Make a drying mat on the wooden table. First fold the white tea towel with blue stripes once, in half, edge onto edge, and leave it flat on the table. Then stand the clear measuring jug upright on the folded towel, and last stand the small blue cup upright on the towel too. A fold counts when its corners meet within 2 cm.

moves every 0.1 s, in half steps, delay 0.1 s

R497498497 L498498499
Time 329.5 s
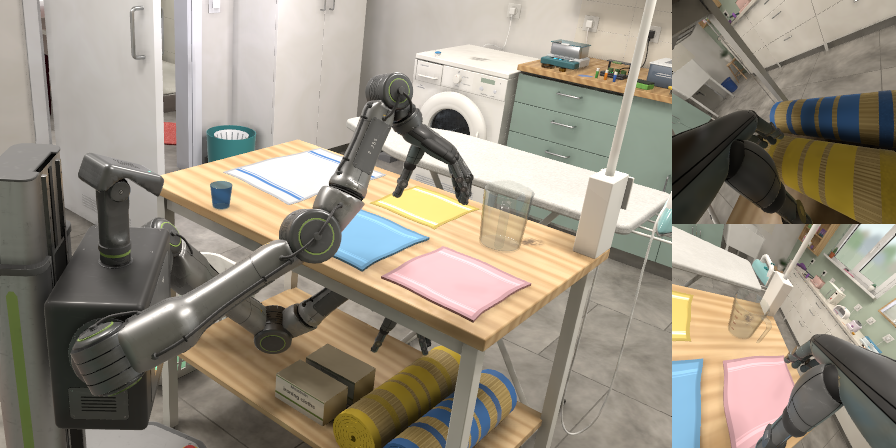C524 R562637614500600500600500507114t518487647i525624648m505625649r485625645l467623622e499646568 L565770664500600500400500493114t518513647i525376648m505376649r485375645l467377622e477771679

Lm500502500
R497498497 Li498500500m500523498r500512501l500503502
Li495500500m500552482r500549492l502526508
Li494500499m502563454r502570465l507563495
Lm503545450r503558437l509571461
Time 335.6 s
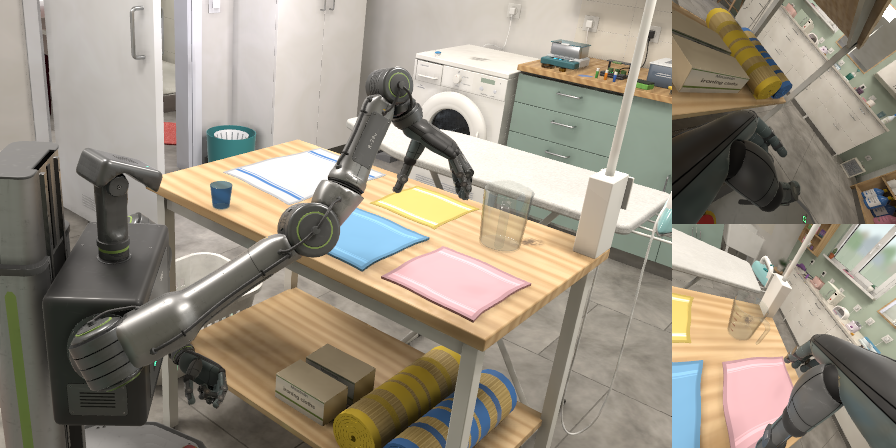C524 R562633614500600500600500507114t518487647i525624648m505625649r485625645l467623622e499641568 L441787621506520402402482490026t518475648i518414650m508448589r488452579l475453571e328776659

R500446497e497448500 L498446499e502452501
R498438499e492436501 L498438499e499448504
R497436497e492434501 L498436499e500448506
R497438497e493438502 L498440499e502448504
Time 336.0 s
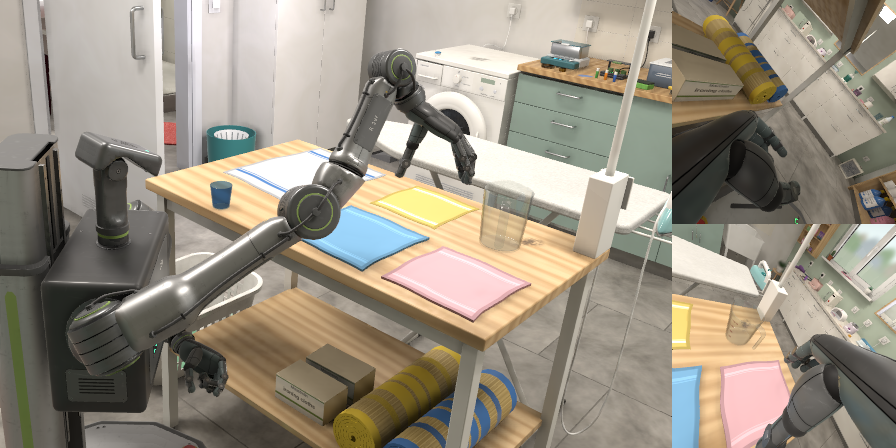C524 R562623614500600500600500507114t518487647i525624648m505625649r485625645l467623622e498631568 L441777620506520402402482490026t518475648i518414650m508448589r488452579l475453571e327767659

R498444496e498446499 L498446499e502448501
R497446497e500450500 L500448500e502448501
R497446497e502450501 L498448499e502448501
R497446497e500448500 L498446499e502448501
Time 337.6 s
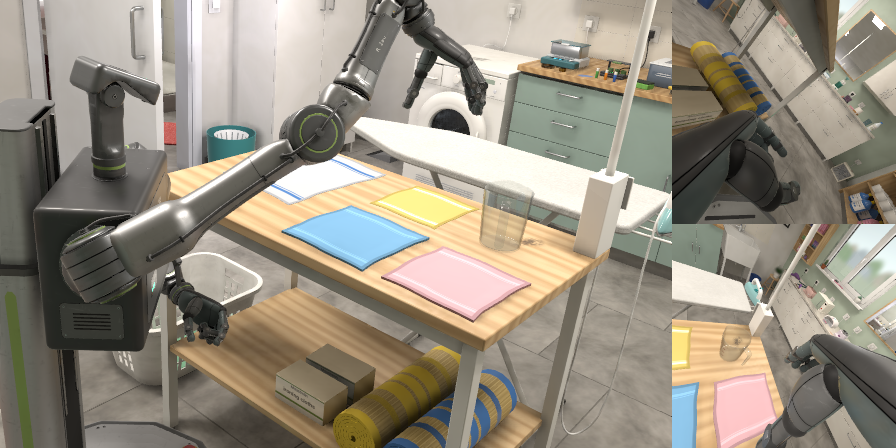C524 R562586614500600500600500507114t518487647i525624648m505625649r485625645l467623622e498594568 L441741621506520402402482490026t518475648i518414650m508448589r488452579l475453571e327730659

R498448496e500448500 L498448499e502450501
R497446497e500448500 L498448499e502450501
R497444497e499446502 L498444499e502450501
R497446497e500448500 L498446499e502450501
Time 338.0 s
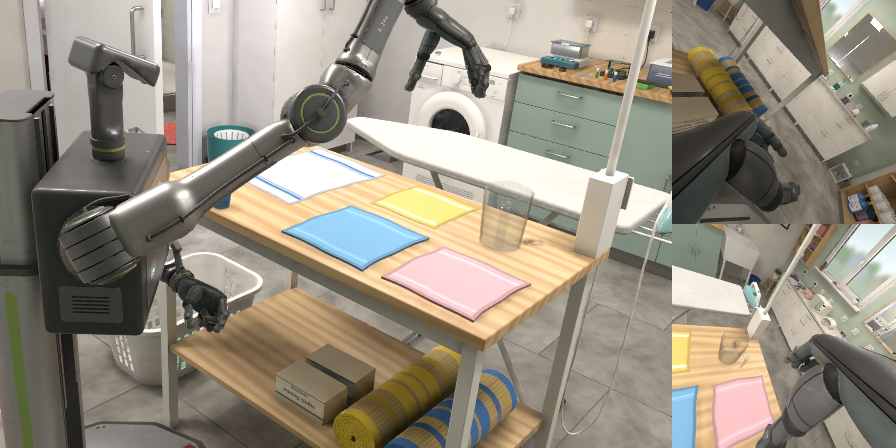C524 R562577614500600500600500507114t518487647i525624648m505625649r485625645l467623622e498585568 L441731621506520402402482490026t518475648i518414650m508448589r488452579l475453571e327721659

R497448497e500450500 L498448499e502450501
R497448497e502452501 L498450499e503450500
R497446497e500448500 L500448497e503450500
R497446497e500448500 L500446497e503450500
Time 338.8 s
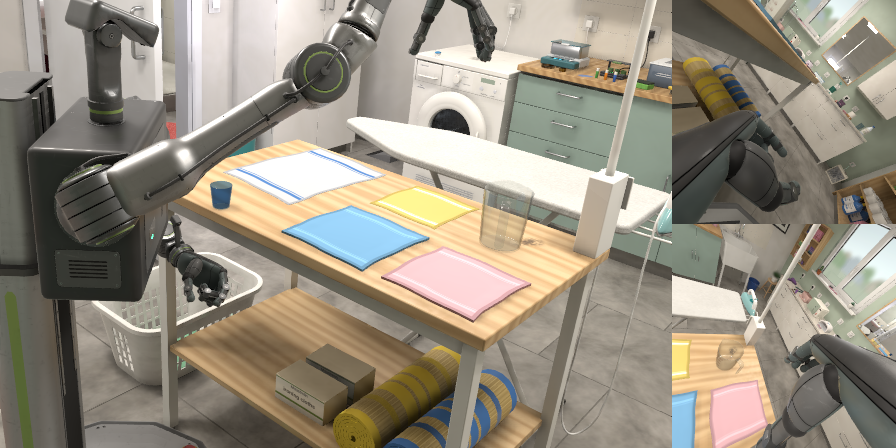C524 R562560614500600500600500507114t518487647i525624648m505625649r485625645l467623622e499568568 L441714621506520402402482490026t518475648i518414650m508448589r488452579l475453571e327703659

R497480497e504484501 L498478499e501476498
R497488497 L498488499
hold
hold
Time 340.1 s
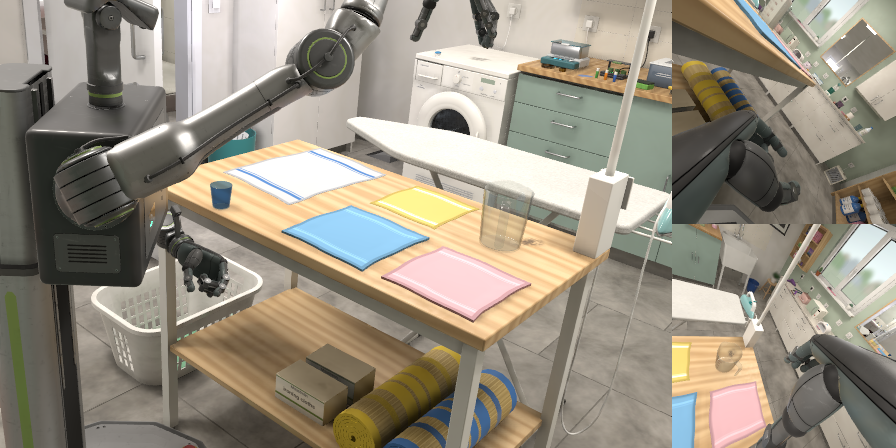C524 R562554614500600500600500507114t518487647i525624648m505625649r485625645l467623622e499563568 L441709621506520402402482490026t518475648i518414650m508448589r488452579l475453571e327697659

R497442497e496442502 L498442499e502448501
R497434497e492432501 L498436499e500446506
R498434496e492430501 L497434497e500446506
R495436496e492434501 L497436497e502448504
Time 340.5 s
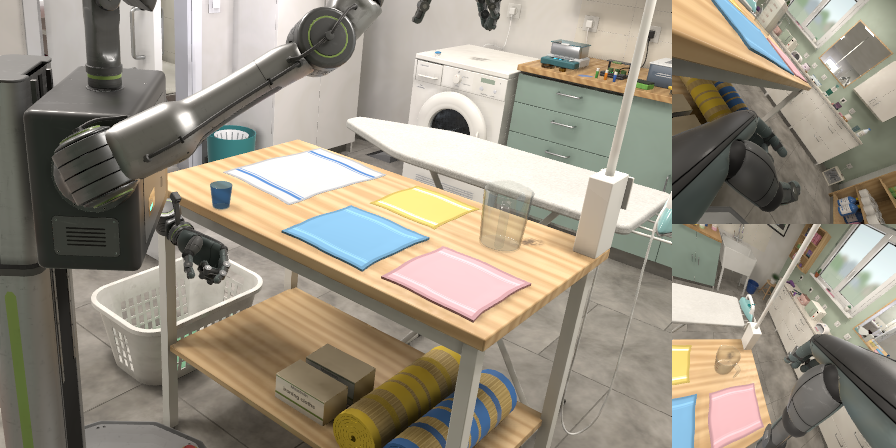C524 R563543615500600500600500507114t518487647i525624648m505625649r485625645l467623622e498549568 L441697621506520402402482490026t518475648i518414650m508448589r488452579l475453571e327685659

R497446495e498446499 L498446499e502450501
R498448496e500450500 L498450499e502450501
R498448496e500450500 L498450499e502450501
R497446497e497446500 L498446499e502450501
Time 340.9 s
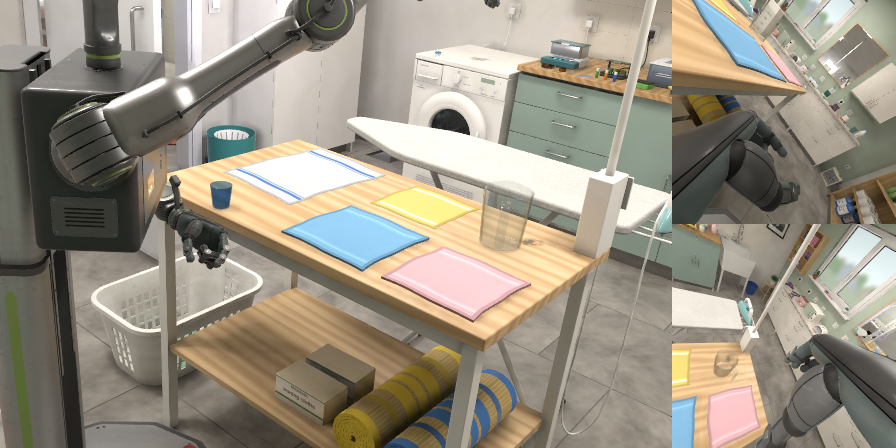C524 R562535614500600500600500507114t518487647i525624648m505625649r485625645l467623622e498542568 L441689621506520402402482490026t518475648i518414650m508448589r488452579l475453571e327679659

R495446496e500448500 L498448499e502450501
R495444496e500448500 L498446499e502450501
R497444497e499446502 L498444499e502450501
R497446497e499448502 L500446497e503450500
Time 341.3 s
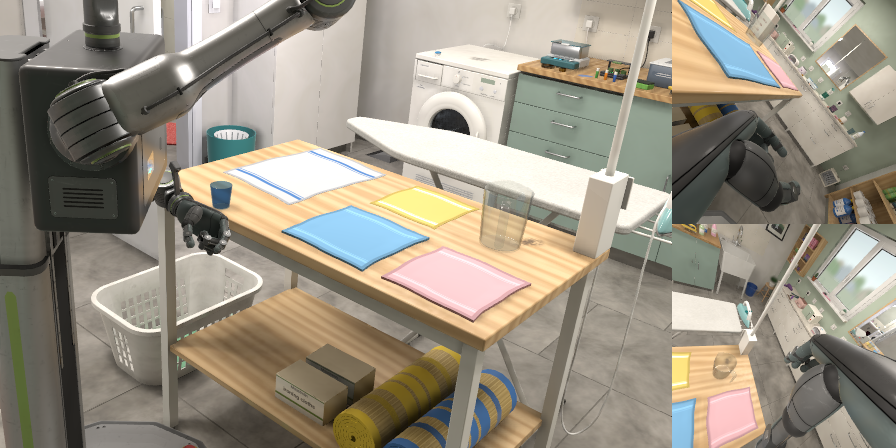C524 R562524614500600500600500507114t518487647i525624648m505625649r485625645l467623622e498531568 L441678621506520402402482490026t518475648i518414650m508448589r488452579l475453571e327667660

R497446497e499446502 L497446497e502450501
R497446497e500448500 L497448497e502450501
R495444496e497446500 L497446497e502450501
R495446496e500448500 L498448499e502450501
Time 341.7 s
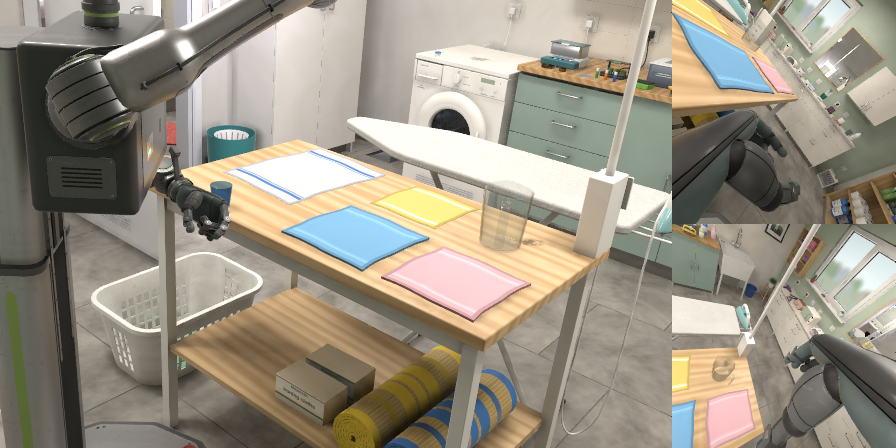C524 R563516615500600500600500507114t518487647i525624648m505625649r485625645l467623622e498524568 L441670621506520402402482490026t518475648i518414650m508448589r488452579l475453571e327660659

R495446496e500448500 L498446499e503450503
R498448496e502450501 L498448499e502450501
R498448496e500448500 L500446497e503450500
R498448496e500448500 L500448497e503450500
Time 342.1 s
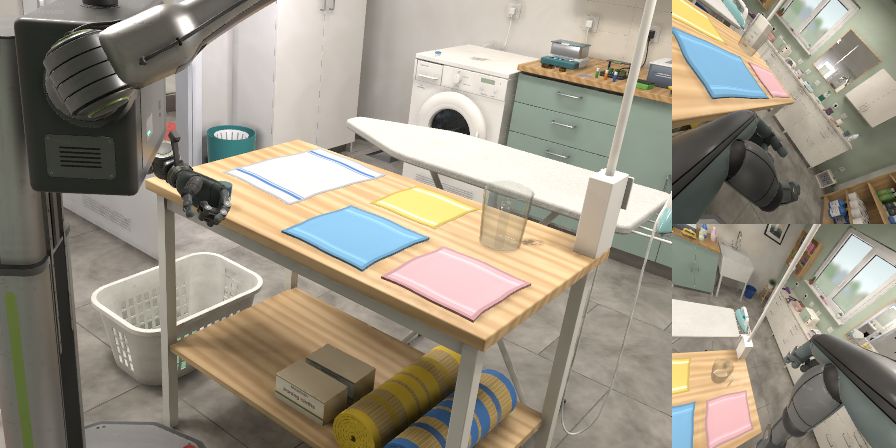C524 R563506614500600500600500507114t518487647i525624648m505625649r485625645l467623622e498512568 L441660621506520402402482490026t518475648i518414650m508448589r488452579l475453571e327648659

R495446496e500448500 L497446497e502450501
R495448496e500450500 L497448497e502450501
R495446496e499448502 L497446497e500450503
R497446497e497446500 L498446499e503450503
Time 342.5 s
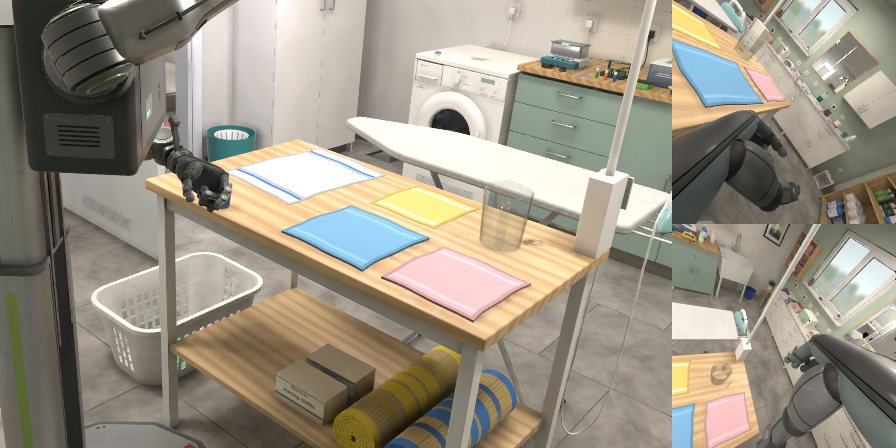C524 R562497614500600500600500507114t518487647i525624648m505625649r485625645l467623622e498503568 L441651621506520402402482490026t518475648i518414650m508448589r488452579l475453571e327639659

R497446497e499448502 L498448499e503450503
R497448497e500448500 L498448499e502450501
R495448496e500450500 L497448497e502450501
R497448495e500448500 L497448497e502452501
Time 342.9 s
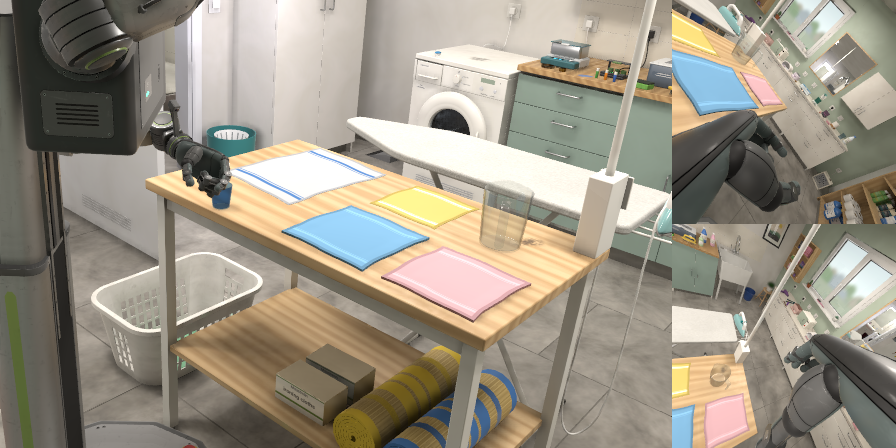C524 R563487615500600500600500507114t518487647i525624648m505625649r485625645l467623622e498494568 L441642621506520402402482490026t518475648i518414650m508448589r488452579l475453571e327630659

R497450495e503454500 L497452497e503452500
R497458495e508462499 L498458499e503452497
R497466497e508472499 L500468497e504460495
R497478497e504480501 L500476497e504474498
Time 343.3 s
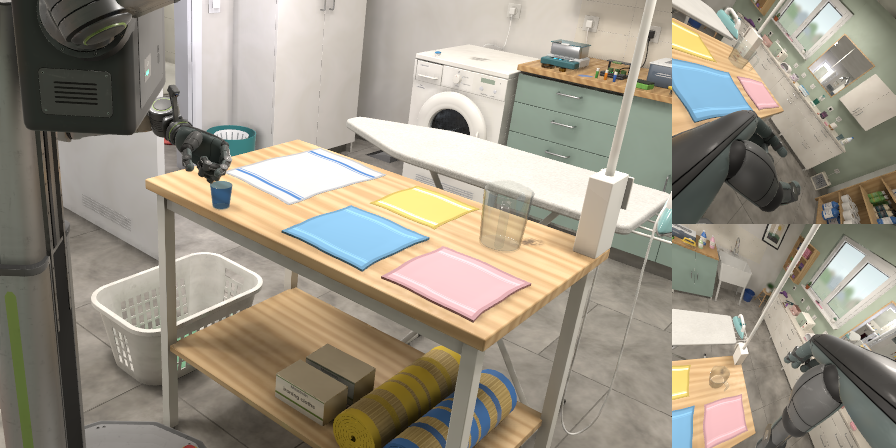C524 R562479614500600500600500507114t518487647i525624648m505625649r485625645l467623622e499487568 L441634621506520402402482490026t518475648i518414650m508448589r488452579l475453571e327621659

R497486497
hold
hold
hold
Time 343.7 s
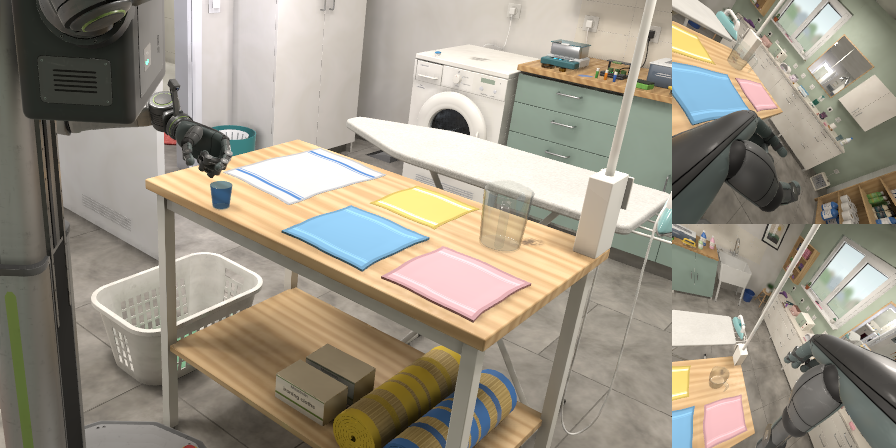C524 R563478614500600500600500507114t518487647i525624648m505625649r485625645l467623622e499486568 L441632621506520402402482490026t518475648i518414650m508448589r488452579l475453571e328620659

hold
hold
L481502513503504505500
L461506530506506511500
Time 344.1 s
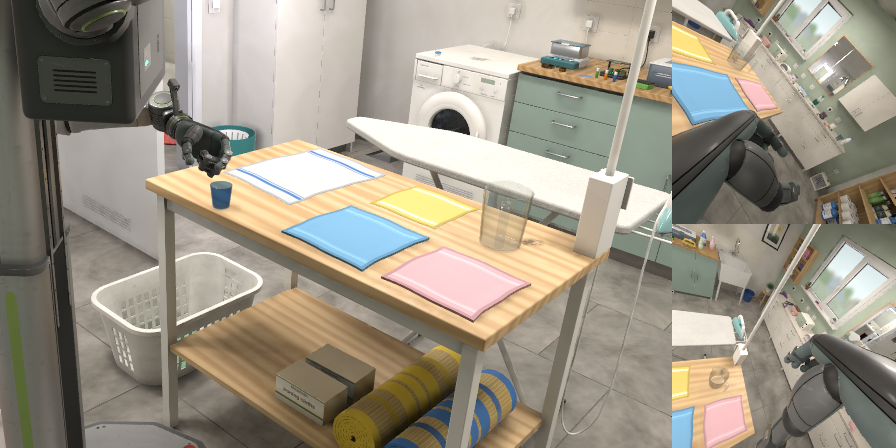C524 R563477614500600500600500507114t518487647i525624648m505625649r485625645l467623622e499486568 L441632621506521402402482490026t518475648i518414650m508448589r488452579l475453571e327619660

L437510551510512516500
L424512564511514520500
L417512571515516526500
L419510573515516529500
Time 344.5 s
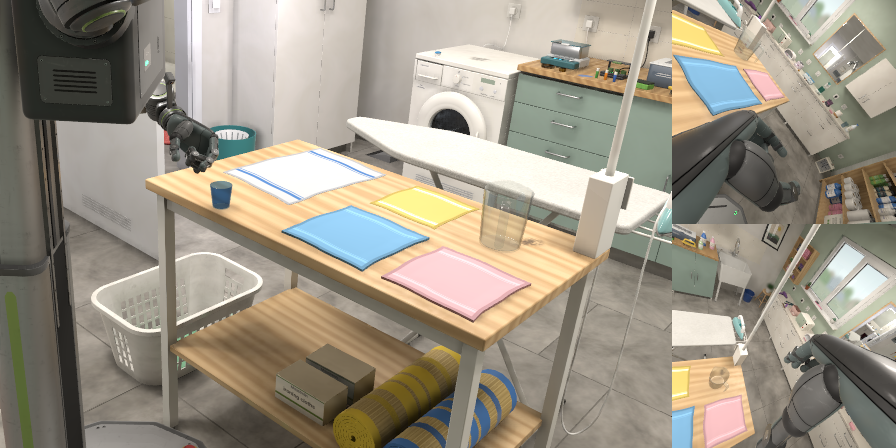C524 R562477615500600500600500507114t518487647i525624648m505625649r485625645l467623622e499486568 L430634630497526404404472495026t518475648i518414650m508448589r488452579l475453571e322611677

L422508572516516530500
L427506575518514531500
L430504575519514533500
L433502577522514535500
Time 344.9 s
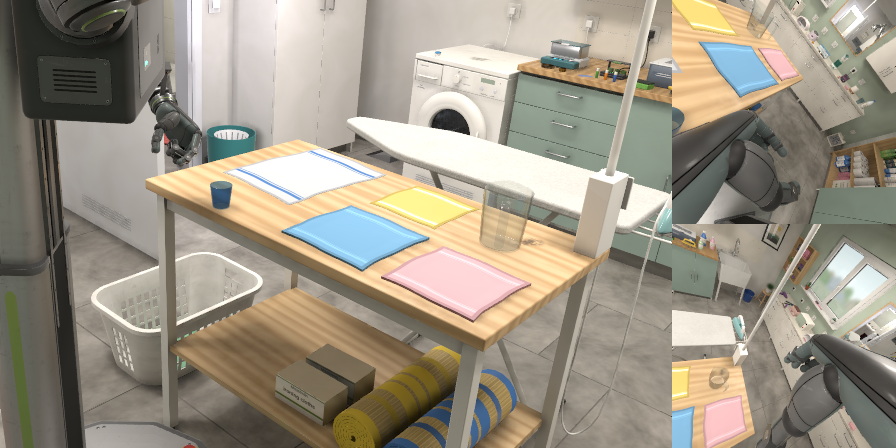C524 R563477614500600500600500507114t518487647i525624648m505625649r485625645l467623622e499486568 L414636646481535408412453500026t518475648i518414650m508448589r488452579l475453571e320583712

L438504578522514535500
L445504582525512535500
L452506583528510535500
L459508587532510533500
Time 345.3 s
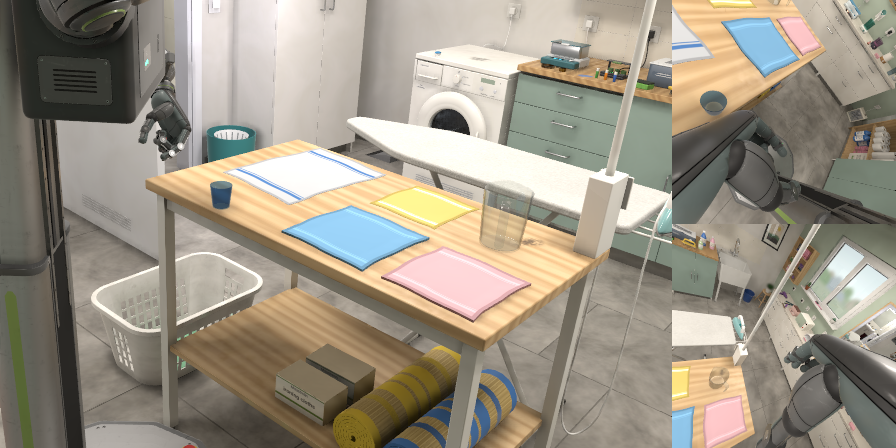C524 R563477615500600500600500507114t518487647i525624648m505625649r485625645l467623622e499486568 L404638661466542416424435498026t518475648i518414650m508448589r488452579l475453571e331559733

L465512589535508530500
L476518593539508526500
L484522598543506521500
L498526604544504514500
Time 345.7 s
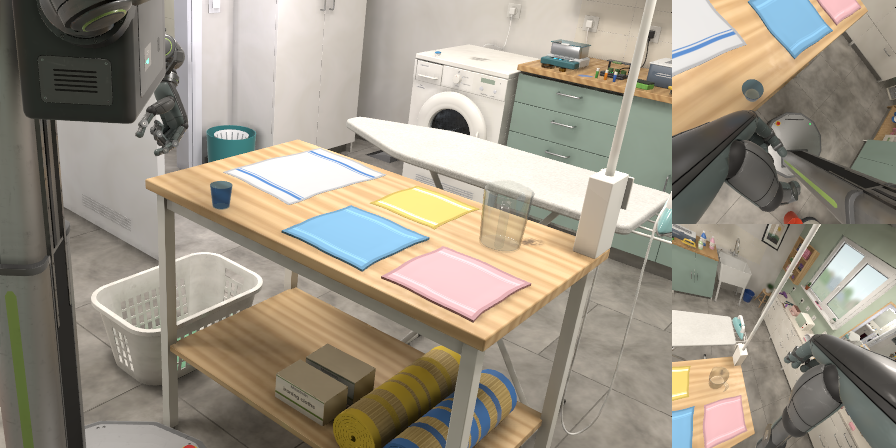C524 R563477615500600500600500507114t518487647i525624648m505625649r485625645l467623622e499486568 L399641679454553429436425485026t518475648i518414650m508448589r488452579l475453571e346541746

L509528609546500508500
L521532611547498501500
L534532611548496494500
L544532612547496488500
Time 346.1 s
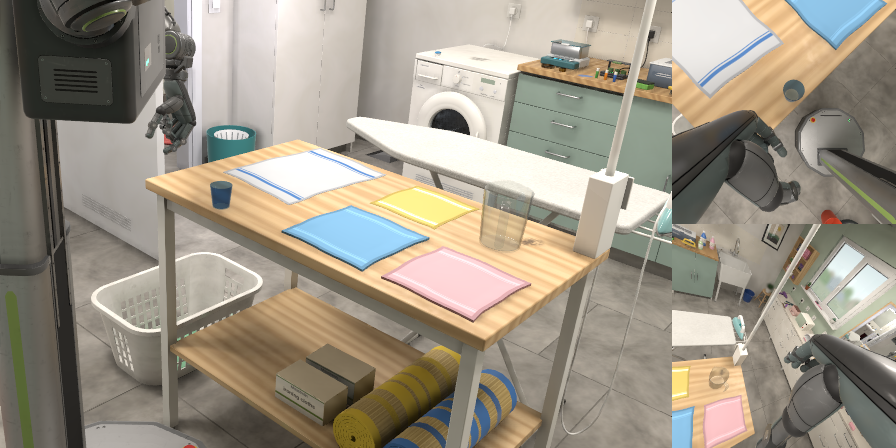C524 R563477615500600500600500507114t518487647i525624648m505625649r485625645l467623622e499486568 L402648699453569445438430464026t518475648i518414650m508448589r488452579l475453571e358532751

L550530610544494483500
L557526608542492478500
L562524606541492474500
L564520603540490472500
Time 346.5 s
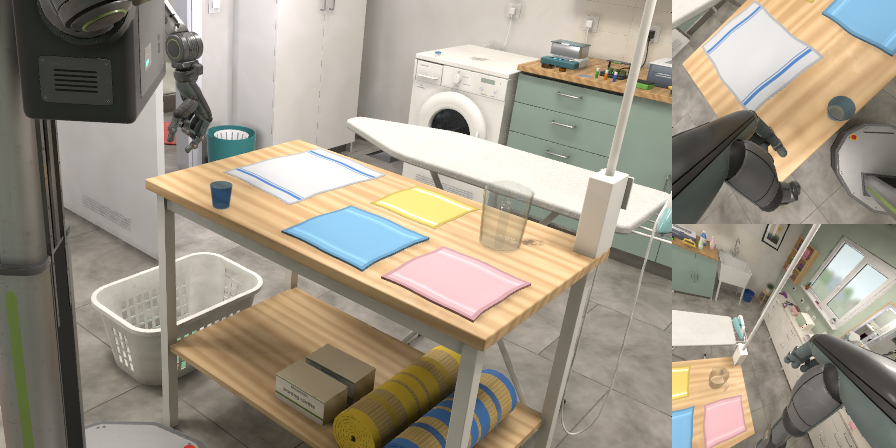C524 R563477615500600500600500507114t518487647i525624648m505625649r485625645l467623622e499486568 L411653717461584461434445448026t518475648i518414650m508448589r488452579l475453571e360532752

L565516602539490470500
L567512600537490469500
L568512599536490468500
L569512594536490465500
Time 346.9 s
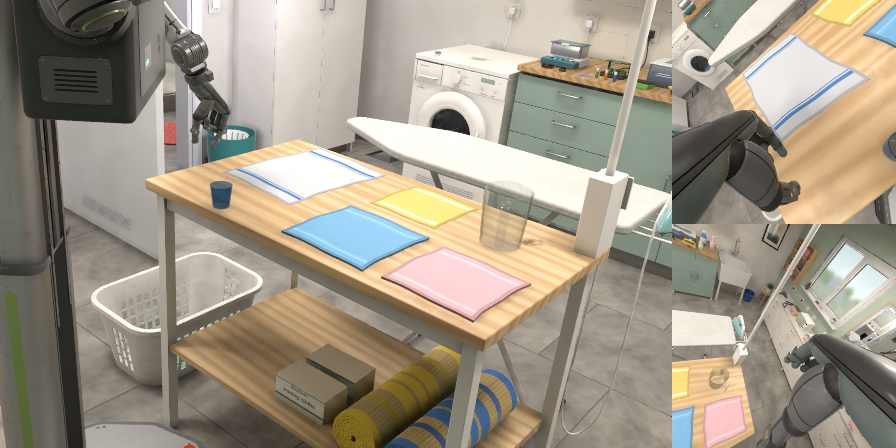C524 R563477615500600500600500507114t518487647i525624648m505625649r485625645l467623622e499486568 L425657739480596482430473434026t518475648i518414650m508448589r488452579l475453571e356540750

L566514589533490465500
L555514571528492471500
L539512552522494477500
L523508528
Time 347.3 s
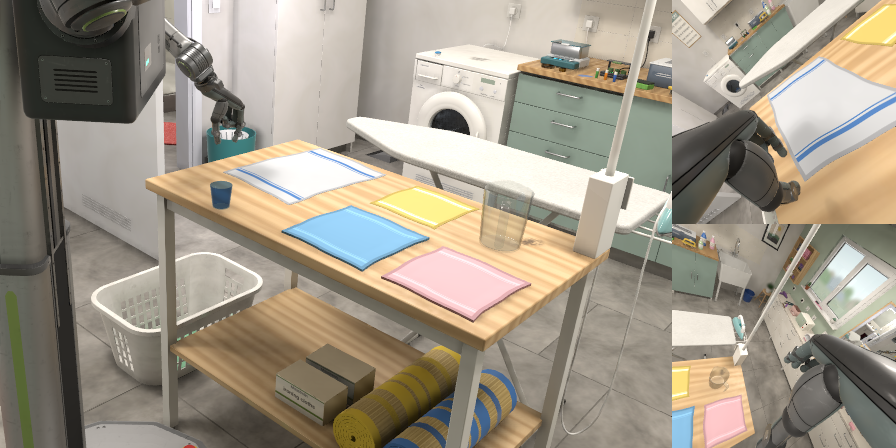C524 R563477615500600500600500507114t518487647i525624648m505625649r485625645l467623622e499486568 L436659752496600496430495428026t518475648i518414650m508448589r488452579l475453571e352550748

hold
hold
hold
hold
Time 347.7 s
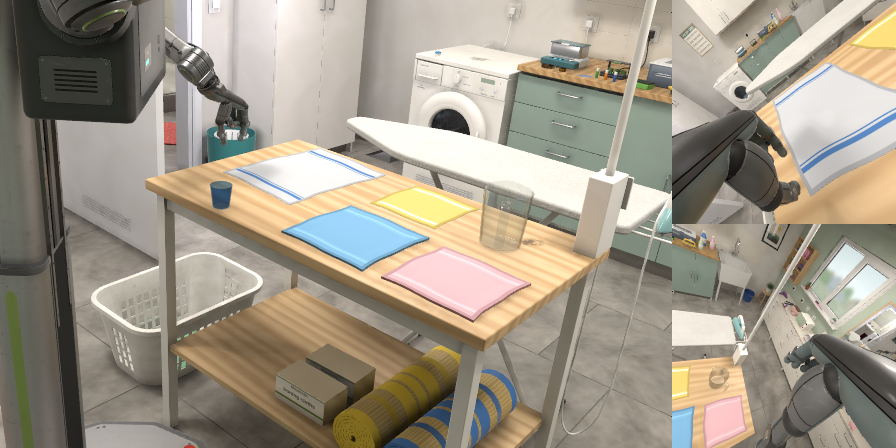C524 R563477614500600500600500507114t518487647i525624648m505625649r485625645l467623622e499486568 L438660755501600501431501428026t518475648i518414650m508448589r488452579l475453571e349556746

hold
hold
L497496497
L495496496
hold
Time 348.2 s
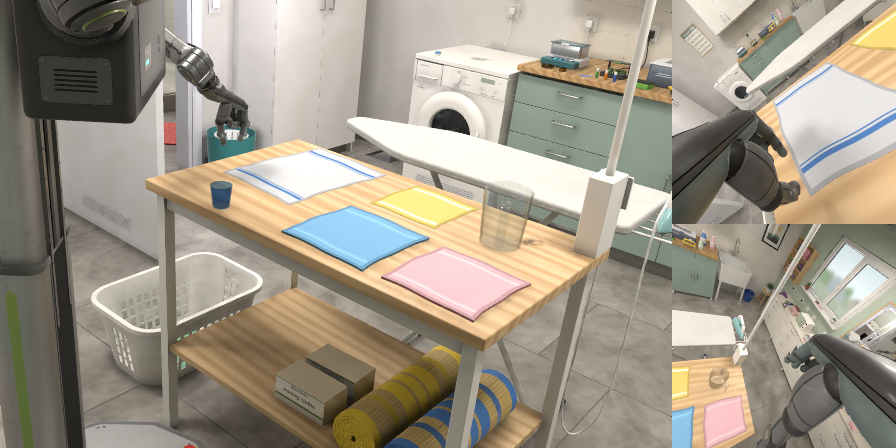C524 R563477615500600500600500507114t518487647i525624648m505625649r485625645l467623622e499486568 L438660755501600501431501427026t518475648i518414650m508448589r488452579l475453571e349557746

hold
L497496497
hold
hold
L497520497
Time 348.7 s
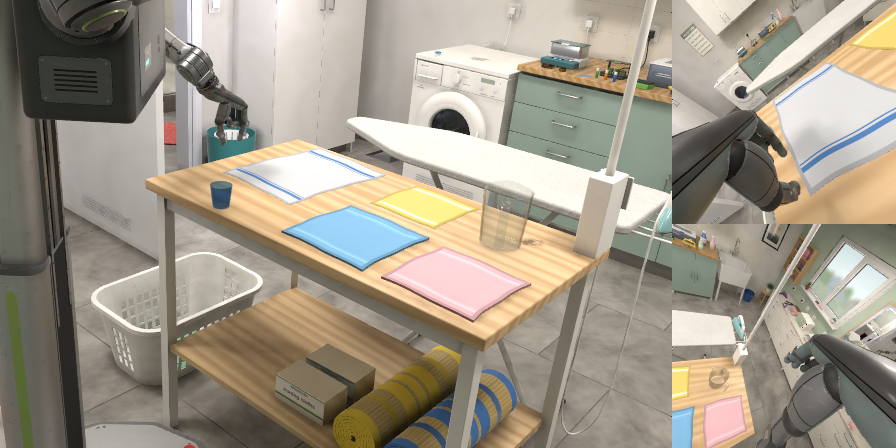C524 R563477615500600500600500507114t518487647i525624648m505625649r485625645l467623622e499486568 L438660755501600501431501427026t518475648i518414650m508448589r488452579l475453571e349556746

L498546496501498498500
L498576493501496498500
L499588492
L498578493500498500500
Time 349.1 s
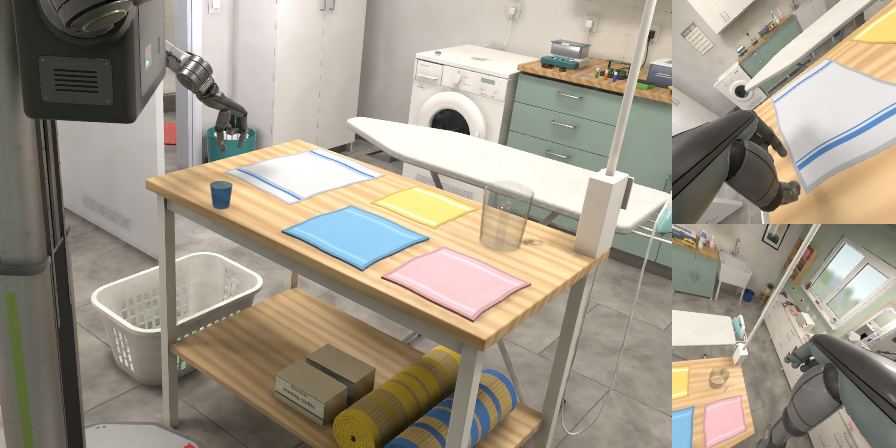C524 R563477614500600500600500507114t518487647i525624648m505625649r485625645l467623622e499486568 L438667755501600501432501427026t518475648i518414650m508448589r488452579l475453571e345568740

L500558494
L500540497
L500532497
L498520499
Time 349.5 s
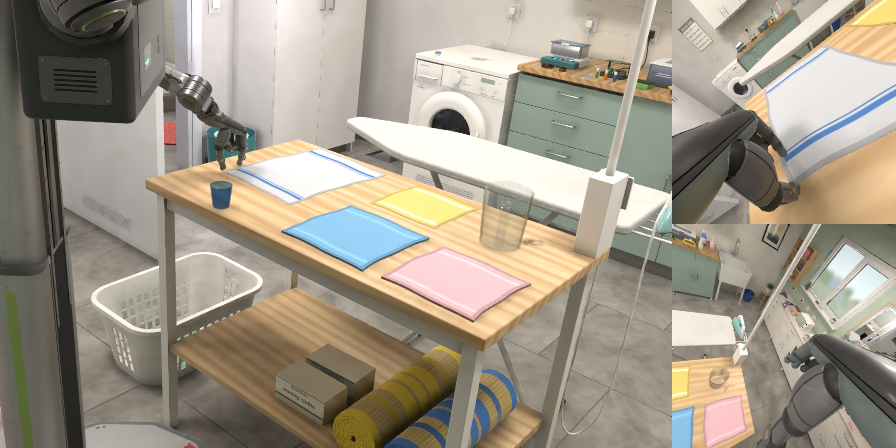C524 R563477614500600500600500507114t518487647i525624648m505625649r485625645l467623622e499486568 L438680754501600501433501426026t518475648i518414650m508448589r488452579l475453571e343586731

hold
L497500497
hold
hold
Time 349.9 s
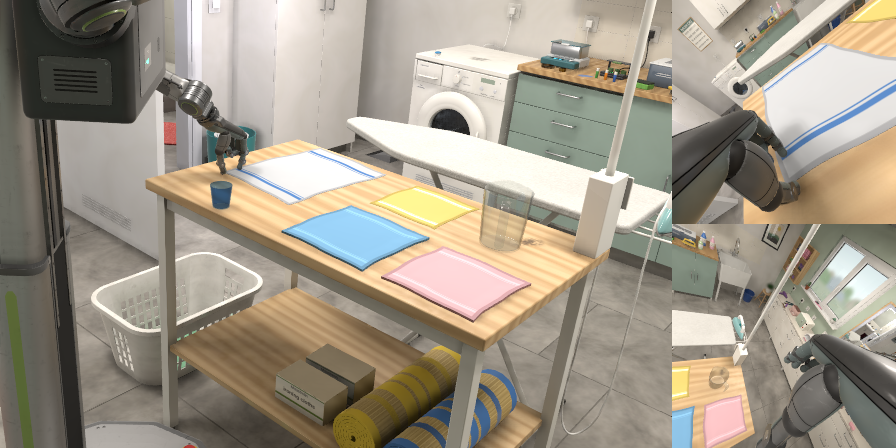C524 R563477614500600500600500507114t518487647i525624648m505625649r485625645l467623622e499486568 L438682754501600501433501426025t518474648i518414650m508448589r488452579l475453571e343588730

L497506497
L497510497
L496512499i499501499
hold
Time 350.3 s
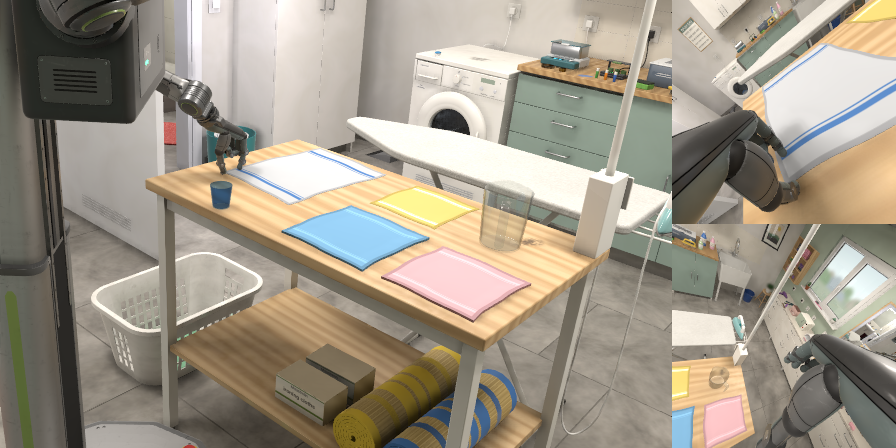C524 R562477614500600500600500507114t518487647i525624648m505625649r485625645l467623622e499486568 L438682754501600501432502426025t518474648i518414649m508448589r488452579l475453571e343588730

hold
Li500501500
hold
Lt501500500
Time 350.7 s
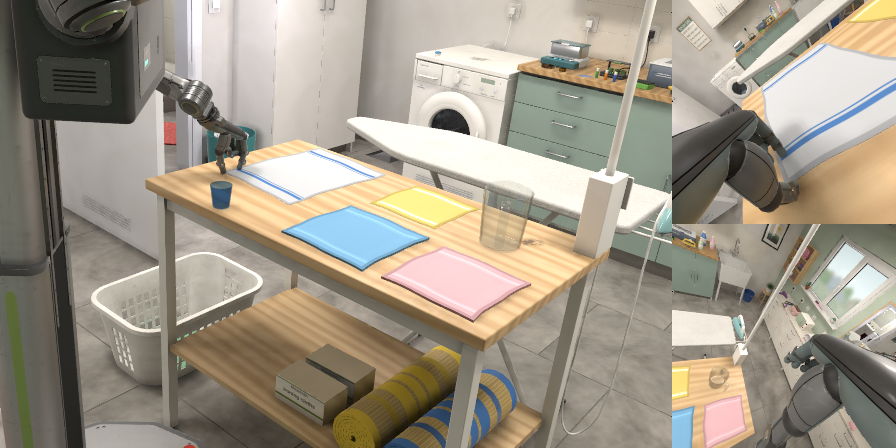C524 R563477614500600500600500507114t518487647i525624648m505625649r485625645l467623622e499486568 L438682754501600500432501426025t517474648i517415649m508448588r488452579l475453571e343588730

L497510503t500496500i500503500
L499510504
L502510507i500504500
L502510507
L503510508i500503501
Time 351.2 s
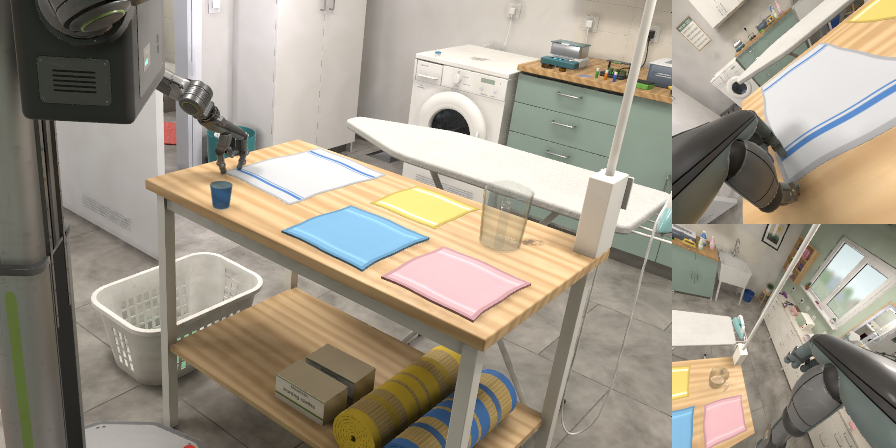C524 R562477614500600500600500507114t518487647i525624648m505625649r485625645l467623622e499486568 L438682754501600500432500426026t517476648i517417649m508448588r488452579l475453571e344588731

L503510508i500503501
L503510508i500504501
L503510508t500493500i500504500
L503510508t501493500i501505500
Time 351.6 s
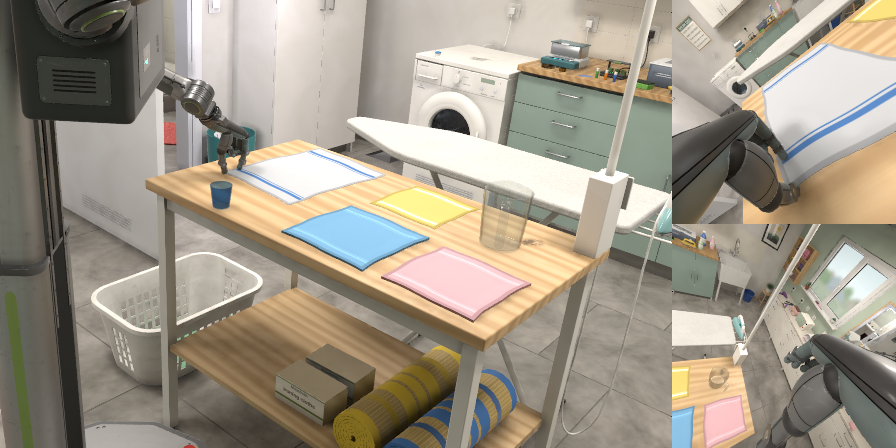C524 R562477614500600500600500507114t518487647i525624648m505625649r485625645l467623622e499486568 L439682755501600500432501426023t517476648i518422649m508448588r488452579l475453571e345588731

L503510508i501505500
L503510508t501491499
L505510510t500489499i500504500
L503510508i500504500
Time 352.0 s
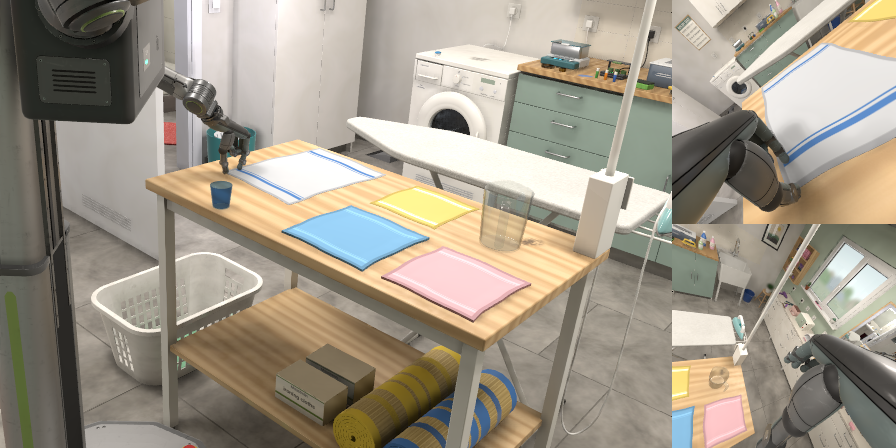C524 R562477614500600500600500507114t518487647i525624648m505625649r485625645l467623622e499486568 L440682756500600500432500426022t517477649i519428649m508448588r488452579l475453571e346588732

L503510508i500504500
Lt501489499i501504500
hold
Lt501488499i501504501
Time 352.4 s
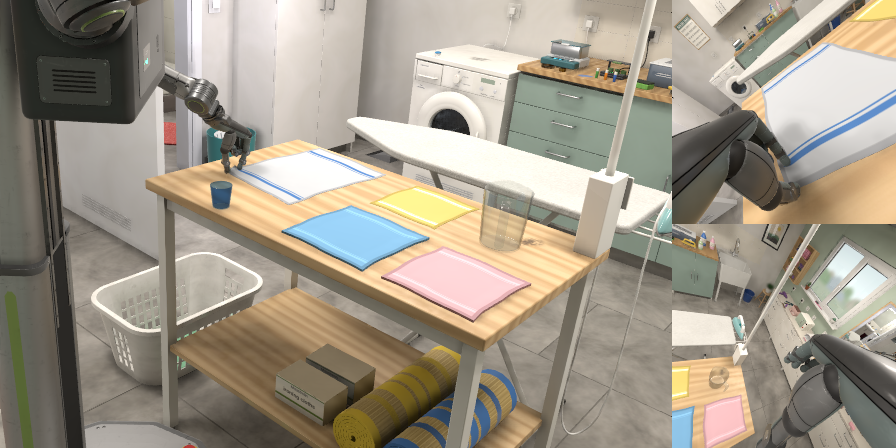C524 R562477614500600500600500507114t518487647i525624648m505625649r485625645l467623622e499486568 L441682757500600500432500426017t517476649i519433649m508448588r488452579l475453571e347588732

hold
L499510502t500490499i500505500
Lt500492499i500505498
Lt500492499
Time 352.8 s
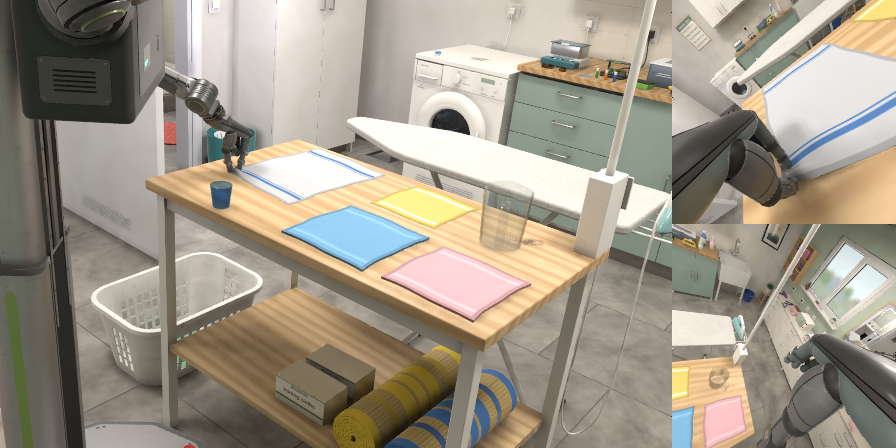C524 R562477614500600500600500507114t518487647i525624648m505625649r485625645l467623622e499486568 L441682758501600500432501426008t518469649i520438650m508448588r488452579l475453571e347588732

Lt500491499
Lt501491499
Lt501490499
Lt501489499
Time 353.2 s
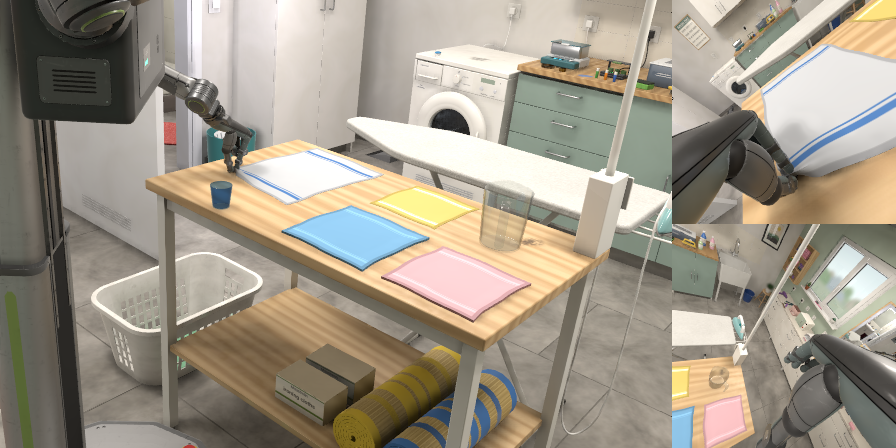C524 R562477614500600500600500507114t518487647i525624648m505625649r485625645l467623622e499486568 L441682757500600500432500426001t517467649i521447647m508448588r488452579l475453571e347588732

L497506503t501489499
L497502503t501487499
L500490503t501487498
L501476498504500498500t501491498i500497501
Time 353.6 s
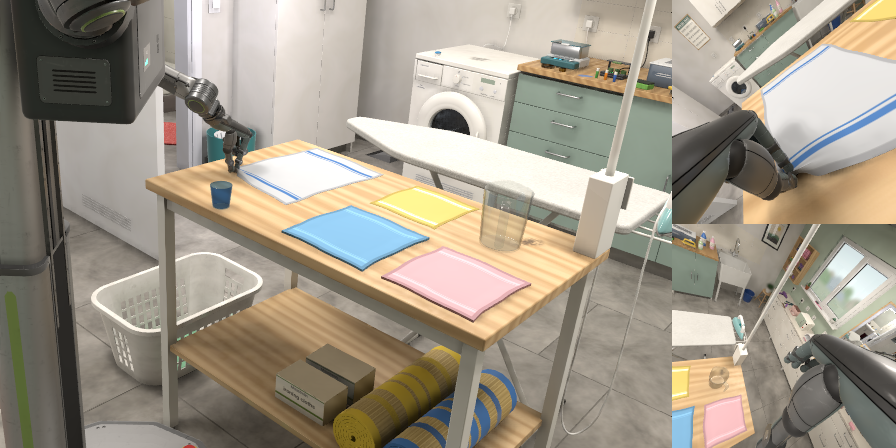C524 R563477615500600500600500507114t518487647i525624648m505625649r485625645l467623622e499486568 L441682758500600500433500426000t517462650i521444648m508448588r488452579l475453571e347587733

L505454488510506504500t502478493i502512495m500500498r500500498l500500499
L507434477516512509500t504464486i505526486m500500496r500500496l500500497
L512424468524518515500t506454479i508536478l501500497
L516424461528522519500m500500496r500500496l501499497
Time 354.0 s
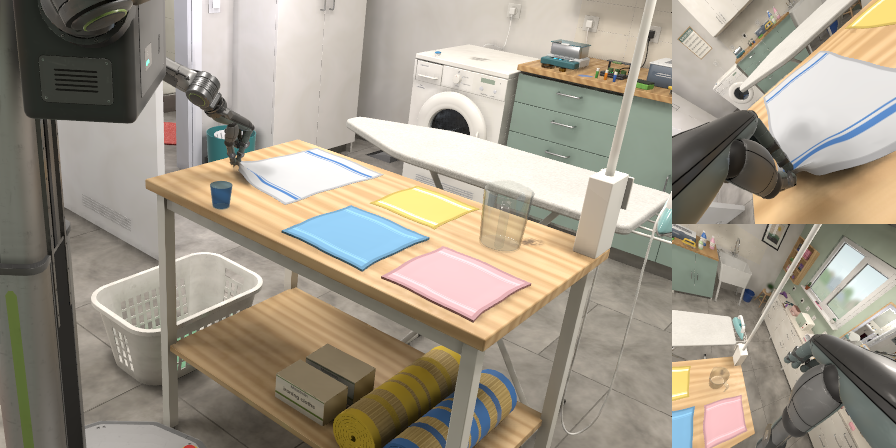C524 R563477615500600500600500507114t518487647i525624648m505625649r485625645l467623622e499486568 L443672756496600509428503430000t517460649i521444648m508448585r488452576l475453568e347582736

L524430454531526522500t506455479m500500496r500500497l501499497
L533436447531528522500m500500496r500500497l501499497
L545444439530528523500m500500496r500500497l500499497
L553452430532526525500m500500496r500499497l500500497
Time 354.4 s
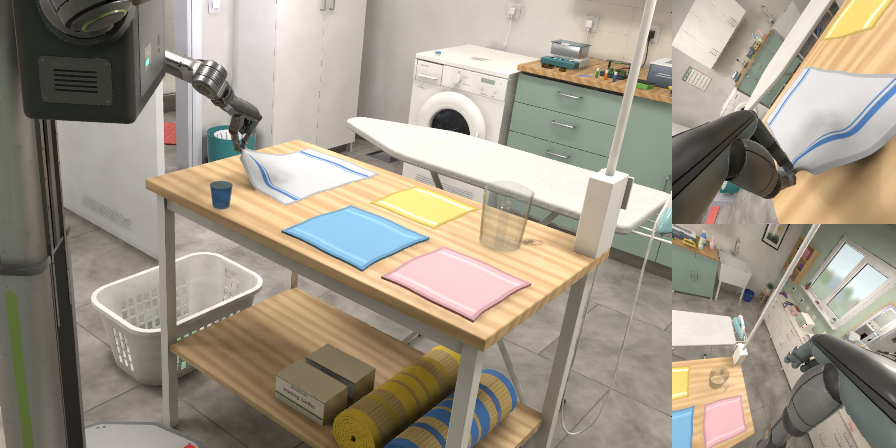C524 R563477615500600500600500507114t518487647i525624648m505625649r485625645l467623622e499486568 L448660748487595529417505444000t517460649i521444648m508448580r489452572l475452565e351587735

L560458425532526525500m500500496r500499497l500500497
L561462423531526522500r499499497l500499497
L553468432526522519500m500499498
L540476447519516514500r499499498
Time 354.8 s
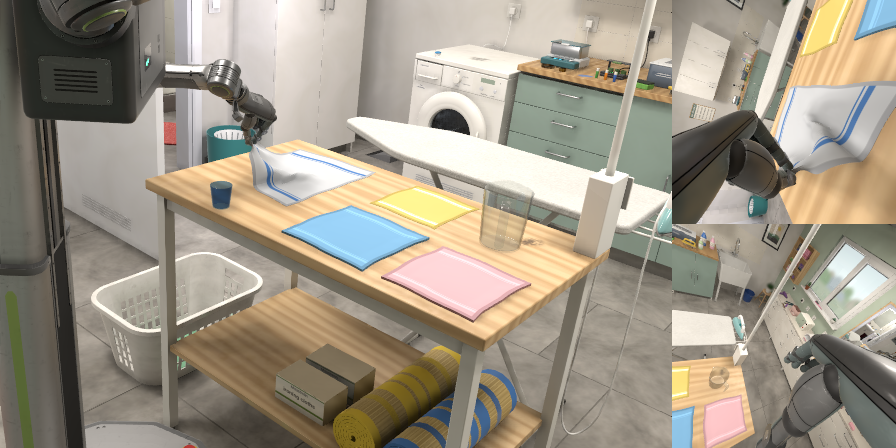C524 R563477614500600500600500507114t518487647i525624648m505625649r485625645l467623622e499486568 L458653736481586548409503458000t517460649i521444648m508448576r488451568l474451561e361612721

L522486469512510510500m500499499r500498499l500499499
Lm500499499r500498499
Lr500498499
hold
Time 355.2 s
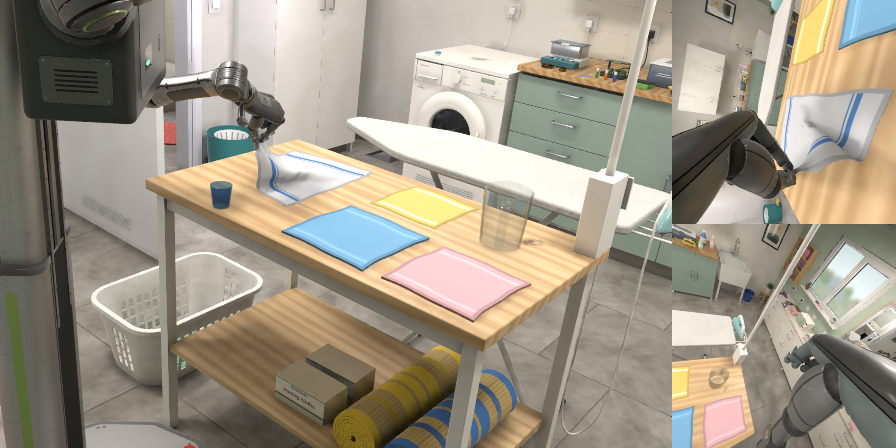C524 R563477614500600500600500507114t518487647i525624648m505625649r485625645l467623622e499486568 L461652733479582553407501462000t517460649i521444648m508446575r488449567l474450560e366620715

hold
hold
hold
hold
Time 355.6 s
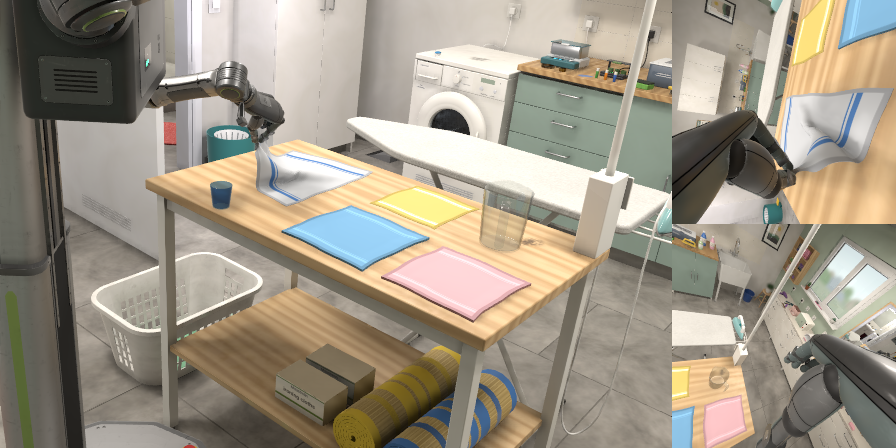C524 R563477615500600500600500507114t518487647i525624648m505625649r485625645l467623622e499486568 L461652733479582553407501462000t517460649i521444648m508446575r488449566l474450560e366620714

hold
hold
L500498497501502498500
L517506493506506500500
L537518487510514501500
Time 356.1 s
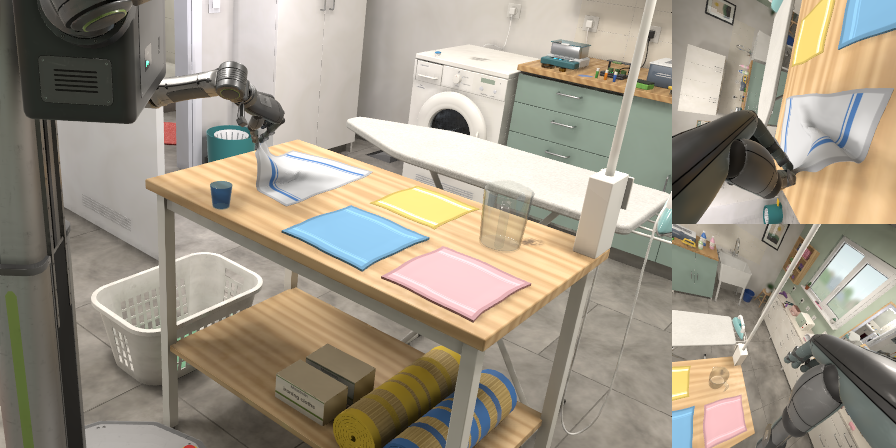C524 R563477615500600500600500507114t518487647i525624648m505625649r485625645l467623622e499486568 L462652733480582554407501463000t517460649i521444648m508446575r488449566l474450560e366621713

L564530481517522502500
L582538476521530503500
L588544465523532504500
L586544455523532504500
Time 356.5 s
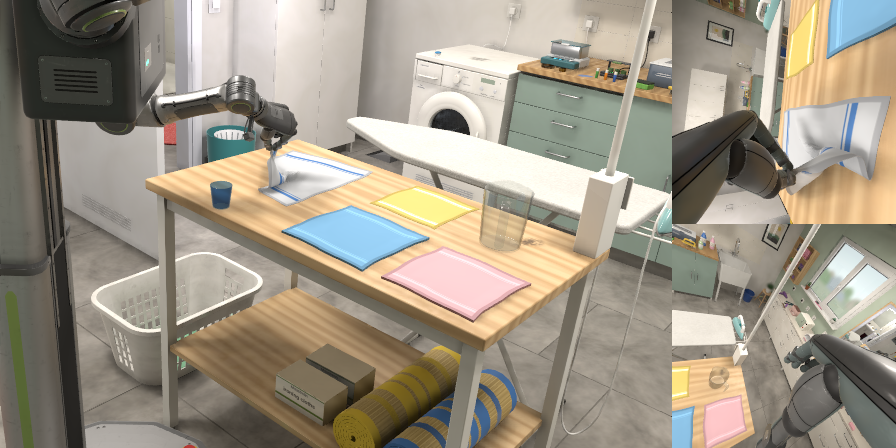C524 R563477614500600500600500507114t518487647i525624648m505625649r485625645l467623622e499486568 L475658730487575565402502478000t517460649i521444648m508446575r488449566l474450560e373633698

L578544443520528501500
L568542434518524500500
L551542423516522500500
L529540417514520502500
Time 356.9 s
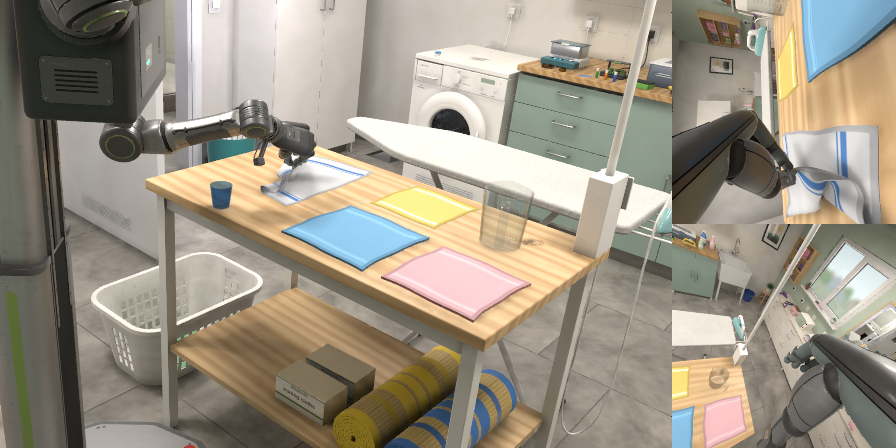C524 R563477615500600500600500507114t518487647i525624648m505625649r485625645l467623622e499486568 L487665722495567574400502492000t516460649i521444648m508446575r488449566l474450560e379640683

L501538419513518500500
L478534425508514499500
L463528436506512500500
L464520447506510500500
